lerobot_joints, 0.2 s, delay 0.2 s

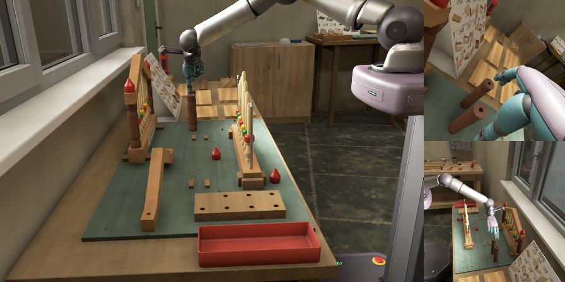R joints 39 71 24 50 98 -59 -80, 629 -466 205, 0 -21 -98, -1 -98 21, 96, tips 15 -12 123, 24 106 124, 6 104 125, -10 40 66, -21 39 59. Torso joints 731. Base. Camera 583 987 510, -2 -94 -35, -100 3 -3
{"j1.pos": 39.2, "j2.pos": 70.8, "j3.pos": 23.9, "j4.pos": 49.7, "j5.pos": 98.5, "j6.pos": -59.3, "j7.pos": -80.0, "grip.pos": 100, "thumb_x.pos": 15.0, "thumb_y.pos": -12.2, "thumb_z.pos": 123.0, "index_x.pos": 23.6, "index_y.pos": 105.6, "index_z.pos": 124.3, "middle_x.pos": 5.9, "middle_y.pos": 104.3, "middle_z.pos": 125.2, "ring_x.pos": -9.8, "ring_y.pos": 40.2, "ring_z.pos": 66.0, "little_x.pos": -21.1, "little_y.pos": 39.5, "little_z.pos": 59.4, "t1.pos": 731.0, "forward.pos": 0.0, "left.pos": 0.0, "turn_left.pos": 0.0}

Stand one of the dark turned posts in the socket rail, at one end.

{"j1.pos": 39.1, "j2.pos": 72.4, "j3.pos": 23.5, "j4.pos": 48.9, "j5.pos": 98.0, "j6.pos": -58.8, "j7.pos": -79.2, "grip.pos": 74, "thumb_x.pos": 15.0, "thumb_y.pos": 7.3, "thumb_z.pos": 124.4, "index_x.pos": 23.5, "index_y.pos": 88.5, "index_z.pos": 125.7, "middle_x.pos": 5.9, "middle_y.pos": 90.1, "middle_z.pos": 125.1, "ring_x.pos": -9.8, "ring_y.pos": 40.4, "ring_z.pos": 65.5, "little_x.pos": -21.2, "little_y.pos": 39.5, "little_z.pos": 58.8, "t1.pos": 731.0, "forward.pos": 0.0, "left.pos": 0.0, "turn_left.pos": 0.0}
